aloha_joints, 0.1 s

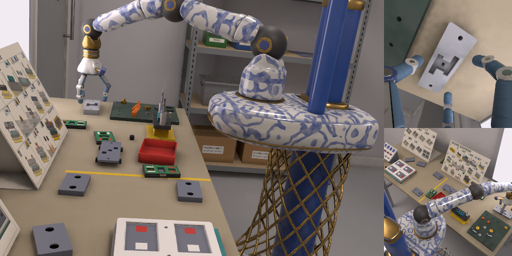R joints 36 71 10 45 -11 65 -27, 599 -333 36, -1 1 -100, 100 -2 -1, 93, tips 0 -55 146, 47 27 147, -47 27 147. Torso joints 576. Base. Camera 570 1261 426, -22 -93 -29, -97 20 12
[0.621, 1.246, 0.177, 0.792, -0.183, 1.126, -0.464, 0.66, 0.000, -0.055, 0.146, 0.047, 0.027, 0.147, -0.047, 0.027, 0.147, 0.576, 0.000, 0.000, 0.000]

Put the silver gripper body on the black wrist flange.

[0.621, 1.242, 0.176, 0.801, -0.185, 1.116, -0.463, 0.66, 0.000, -0.055, 0.146, 0.047, 0.027, 0.147, -0.047, 0.027, 0.146, 0.576, 0.000, 0.000, 0.000]
